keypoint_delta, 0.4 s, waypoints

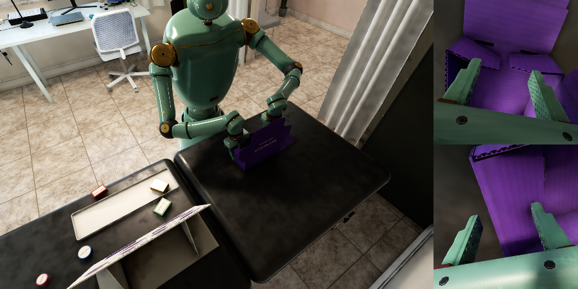R 94 853 707, 18 98 -4, 83 -13 55, 60. L 249 841 812, 0 100 0, 54 0 -84, 58. Base. Camera 1578, -1 74 67, 100 2 0

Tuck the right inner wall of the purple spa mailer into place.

R495521525512477432514494432 L501508500501502499497500506 B500500500
